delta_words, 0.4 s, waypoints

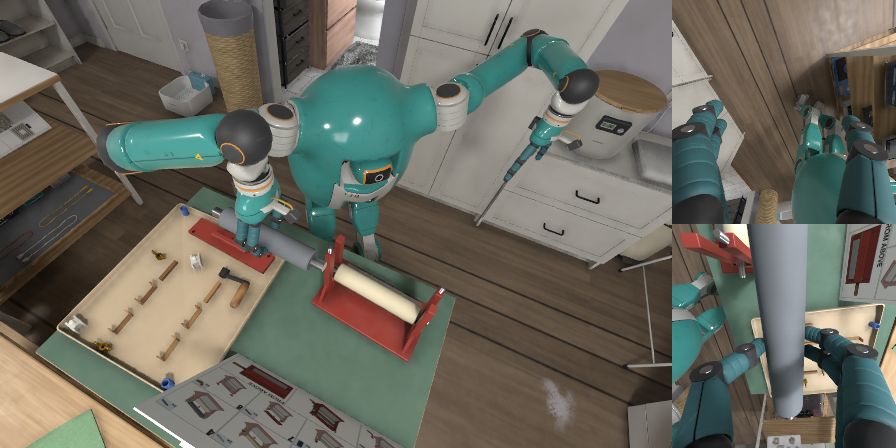R -108 516 340, 0 100 0, -48 0 -88, 37, tips 0 -27 144, 12 27 146, -12 28 146. L 554 600 658, 0 100 0, -76 0 -65, 126, tips 0 75 145, 12 -74 147, -12 -74 147. Base. Camera 782, 4 81 58, 100 -5 0

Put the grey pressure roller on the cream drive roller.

R right 154 up 10 near 22 cw 2 close 15t500528489i500476493m500476493 L right 0 tipaway 0 B500500500
